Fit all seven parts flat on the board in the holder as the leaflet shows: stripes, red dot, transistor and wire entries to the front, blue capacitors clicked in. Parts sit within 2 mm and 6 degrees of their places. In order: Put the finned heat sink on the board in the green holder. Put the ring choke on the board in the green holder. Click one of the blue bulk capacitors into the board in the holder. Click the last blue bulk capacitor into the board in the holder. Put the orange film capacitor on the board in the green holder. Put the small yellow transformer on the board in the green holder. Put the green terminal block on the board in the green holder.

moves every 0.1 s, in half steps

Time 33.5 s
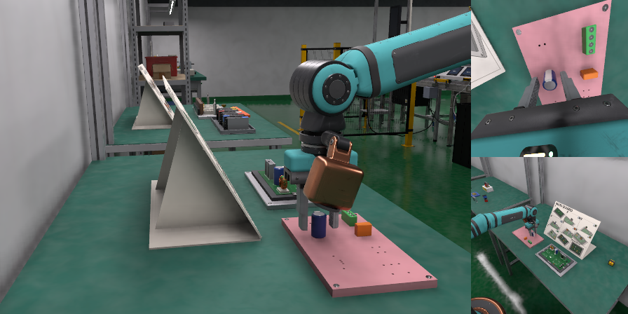C513 R534570432500600500599500515042

R501498502500500500460
R501498502500500500468
hold
R503494501
R502472503500502500500
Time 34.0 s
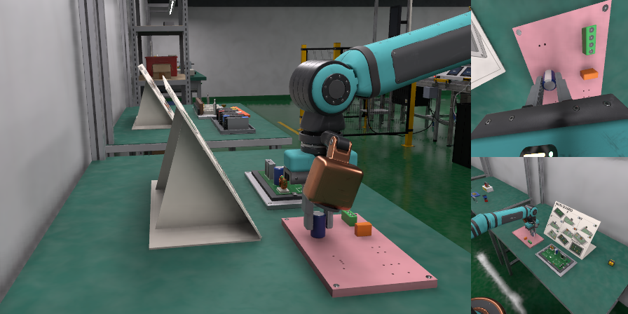C513 R534570432500600500599500515024

R504446514500508500500
R503428548500530500500
R503428587500552500500
R503448620500572500500
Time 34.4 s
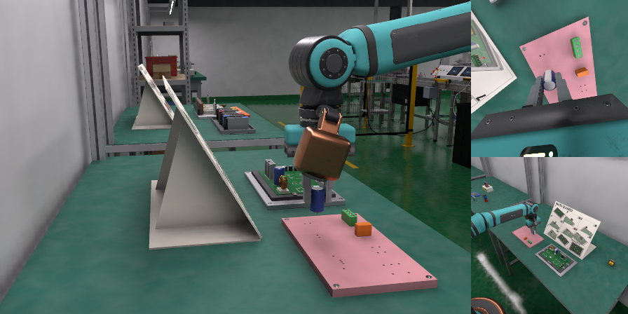C513 R534560440500600500600500496024

R506470635500582500500
R505488641500586500500
R503498642501588502500
R500502640503588501500
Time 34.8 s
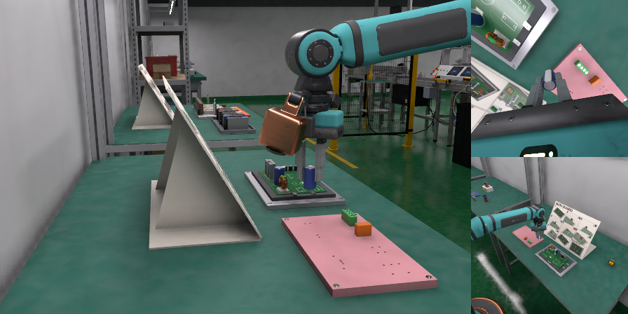C513 R534558463500600499586499449024

R500502637503588501500
R501502639502588499500
R504504639502588499500
R506512638503586501500
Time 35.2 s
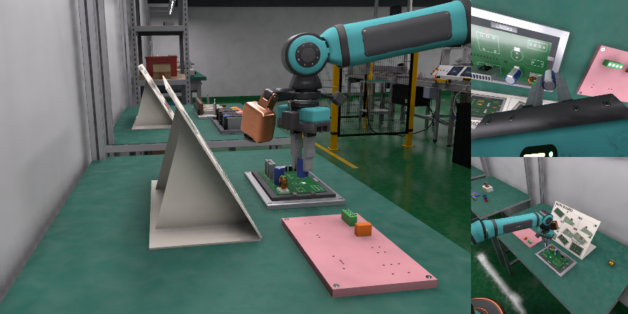C513 R534558486501600499550499414024

R507522630503582501500
R506534602503564501500
R502540568503542501500
R501532533503522501500
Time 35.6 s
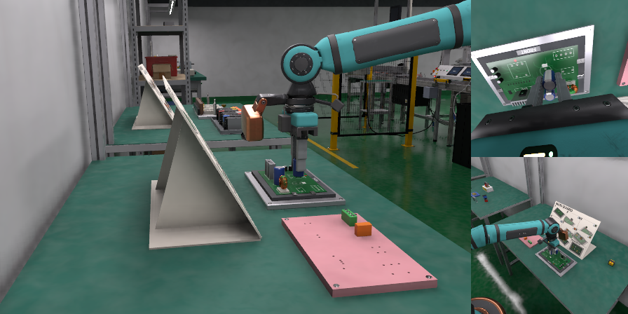C513 R535564503500600500517500402024

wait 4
R502498499
hold
hold
R503498498
hold
hold
